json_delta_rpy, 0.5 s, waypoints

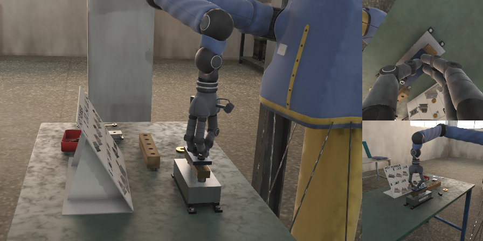R 632 274 156, 0 0 -100, 86 51 0, 0, tips 0 -14 176, 15 4 175, -15 11 177. Base. Camera 1184 1355 604, -39 -88 -29, -92 39 5

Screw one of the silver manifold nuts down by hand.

{"arm": {"position": {"x": 1.7, "y": -0.6, "z": -0.6}, "rotation": {"roll": -0.1, "pitch": 0.0, "yaw": 6.1}, "grip": 0.11, "thumb": {"thumb_x": 0.0, "thumb_y": -6.2, "thumb_z": 1.0}, "index": {"index_x": 0.0, "index_y": 15.0, "index_z": 3.2}, "middle": {"middle_x": 0.0, "middle_y": 7.2, "middle_z": 1.0}}, "base": {"forward": 0.1, "left": 0.0, "turn_left": 0.0}}
